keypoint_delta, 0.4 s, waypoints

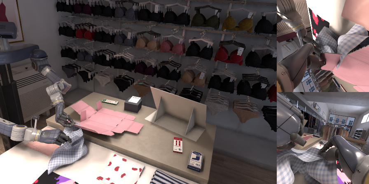R -335 704 857, 64 69 34, 77 -58 -27, 0, tips 11 44 123, 22 42 123, 7 57 130, -10 43 56, -22 42 51. L -342 671 962, 84 53 -9, 28 -29 91, 0, tips 12 -41 124, 25 -49 125, 5 -56 126, -10 -43 56, -22 -42 51. Base. Camera 820, 3 41 91, 100 -7 0

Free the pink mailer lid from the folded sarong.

R499530500502500498502500498t505512496i499499500m498484492r500500500l500500500 L500532501501499499501498499t512473488i497507497m500518490r500500500l500500500 B500500500
